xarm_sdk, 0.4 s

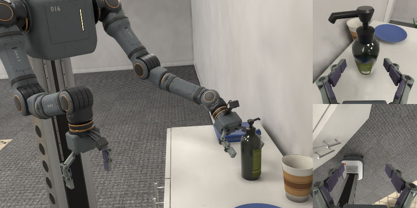R 532 -216 115, 0 0 -100, 0 -100 0, 106. L 735 239 84, 81 -25 -53, -29 -96 0, 99. Camera 1273 -592 565, -72 62 -30, 67 74 -8
right.set_servo_cartesian([531.9, -216.3, 114.6, 179.9, 0.1, 0.0])
right.set_gripper_position(849)
left.set_servo_cartesian([734.6, 239.4, 84.3, -179.7, -58.2, -17.3])
left.set_gripper_position(793)

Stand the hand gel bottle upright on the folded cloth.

right.set_servo_cartesian([531.8, -216.4, 114.6, 179.9, 0.1, 0.0])
left.set_servo_cartesian([748.5, 234.7, 84.5, -179.9, -58.4, -17.3])
left.set_gripper_position(325)
